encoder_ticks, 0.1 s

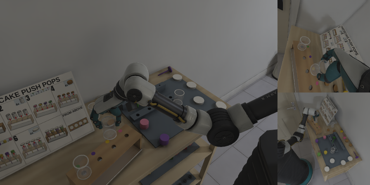R joints 45 -9 78 -3 -86 -8, 639 -150 221, 0 -1 -100, 98 19 0, 44, tips 15 13 124, 24 71 125, 7 73 125, -10 43 56, -22 42 51. Torso joints 459. Base. Camera 468 343 803, 9 -76 -65, -99 -12 1
2559,1950,2938,2018,1065,1960,44,15,13,124,24,71,125,7,73,125,-10,43,56,-22,42,51,459,0,0,2048

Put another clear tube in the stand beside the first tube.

2585,1897,2866,1965,1111,1975,30,15,24,123,23,68,125,7,66,123,-11,42,57,-21,41,51,459,0,0,2048
